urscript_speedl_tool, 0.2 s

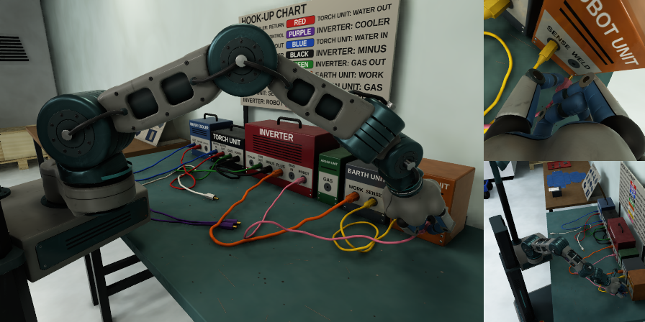R 382 331 605, 53 75 40, 61 0 -80, 11, tips 0 -14 157, -12 0 129, 0 16 156, 23 0 97. Base. Camera 391, -1 28 96, 100 2 0

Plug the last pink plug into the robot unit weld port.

speedl(in_tool([-0.001, -0.001, 0.004, 0.00, 0.00, 0.00]), a=5)
rq_move(255)
set_thumb([0.000, 0.000, 0.000])
set_index([0.000, 0.000, 0.000])
set_middle([0.000, 0.000, 0.000])
set_ring([0.000, 0.000, 0.000])
set_base([0.000, 0.000, 0.00])
